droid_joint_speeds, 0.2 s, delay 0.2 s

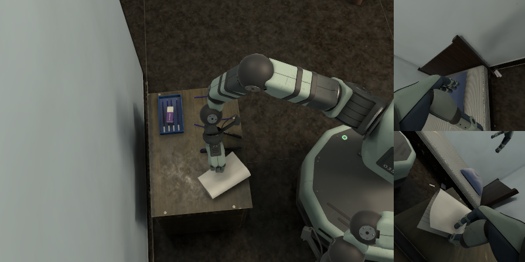R joints 136 44 -49 103 -55 -23 -88, 352 -444 407, 4 4 -100, 69 72 6, 8, tips 12 25 106, 13 54 106, 5 37 60, -8 34 54. L joints 137 -6 59 80 60 -15 -2, 544 -47 634, 0 0 -100, -100 0 0, 81, tips 13 10 103, 18 -89 104, 3 -89 105, -11 -90 102. Torso joints 262. Camera 702 -156 1677, -29 -31 -91, -65 76 -5

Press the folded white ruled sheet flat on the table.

[-0.24, -0.40, 0.10, -0.07, 0.18, -0.08, -0.20, 0.70, 0.000, 0.000, 0.000, 0.000, 0.000, 0.000, 0.000, 0.000, 0.000, 0.000, 0.000, 0.000, 0.00, -0.01, 0.00, -0.01, 0.00, -0.01, 0.00, 0.00, 0.000, 0.000, 0.000, 0.000, 0.000, 0.000, 0.000, 0.000, 0.000, 0.000, 0.000, 0.000, 0.000]
